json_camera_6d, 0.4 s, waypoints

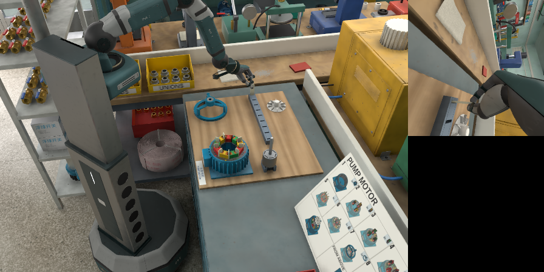R 232 -246 1758, 57 76 32, 46 -62 64, 0, tips 15 38 124, 17 55 125, 7 44 67. Base. Camera 1113, -4 -73 -68
{"arm": {"position": [0.232, -0.246, 1.758], "rotation": [-0.683, 0.219, 0.697, 0.457, -0.617, 0.641], "gripper": 0.000, "thumb": [0.015, 0.038, 0.124], "index": [0.017, 0.055, 0.125], "middle": [0.007, 0.044, 0.067]}, "base": [0.000, 0.000, 0.000]}

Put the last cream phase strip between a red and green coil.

{"arm": {"position": [0.231, -0.283, 1.723], "rotation": [-0.683, 0.218, 0.697, 0.456, -0.618, 0.640], "gripper": 0.000, "thumb": [0.017, 0.048, 0.121], "index": [0.018, 0.048, 0.121], "middle": [0.007, 0.044, 0.064]}, "base": [0.000, 0.000, 0.000]}
